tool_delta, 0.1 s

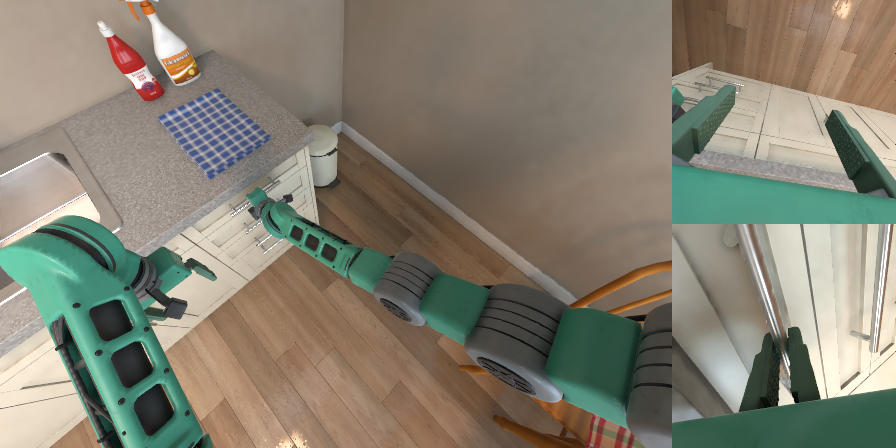R -289 725 445, -59 53 62, 36 85 -38, 12. L -306 515 86, 0 100 0, -73 0 -68, 104. Base. Head -43 65. Camera 759, 0 90 43, 100 0 0

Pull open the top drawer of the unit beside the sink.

R500498500500500500489 L500500500
